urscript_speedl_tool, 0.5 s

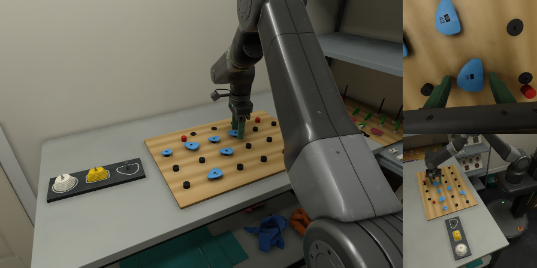R 125 485 816, 0 100 1, -17 -1 99, 61. Base. Camera 519, -1 52 85, 100 2 0

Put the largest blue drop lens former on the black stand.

speedl(in_tool([0.000, 0.000, -0.003, 0.00, 0.00, 0.00]), a=5)
rq_move(165)
set_base([0.000, 0.000, 0.000])
